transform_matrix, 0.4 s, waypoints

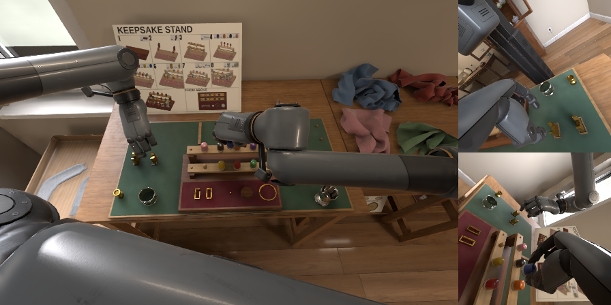R 434 90 172, 37 3 -93, 14 99 9, 5, tips 16 32 124, 25 62 125, 6 45 65, -13 42 58. L 397 342 110, 2 -4 -100, 82 57 -1, 21, tips 16 -20 124, 26 -72 125, 6 -44 75, -13 -40 66. Base. Head 14 58. Camera 117 17 634, 51 13 -85, 24 -97 0
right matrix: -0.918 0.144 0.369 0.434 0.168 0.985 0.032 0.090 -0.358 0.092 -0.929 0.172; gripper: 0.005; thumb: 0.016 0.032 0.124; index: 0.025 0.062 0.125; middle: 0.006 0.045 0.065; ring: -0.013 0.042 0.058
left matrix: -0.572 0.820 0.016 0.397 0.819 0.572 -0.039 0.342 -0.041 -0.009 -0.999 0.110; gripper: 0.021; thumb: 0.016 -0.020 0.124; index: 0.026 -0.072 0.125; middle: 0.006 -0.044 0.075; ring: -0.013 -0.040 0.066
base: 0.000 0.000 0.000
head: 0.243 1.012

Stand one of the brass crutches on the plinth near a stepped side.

right matrix: -0.918 0.142 0.371 0.397 0.167 0.985 0.036 0.156 -0.360 0.095 -0.928 0.137; gripper: 0.000; thumb: 0.017 0.039 0.122; index: 0.024 0.055 0.123; ring: -0.013 0.041 0.059
left matrix: -0.456 0.890 0.004 0.388 0.890 0.456 -0.001 0.395 -0.002 0.003 -1.000 0.086; index: 0.025 -0.072 0.125
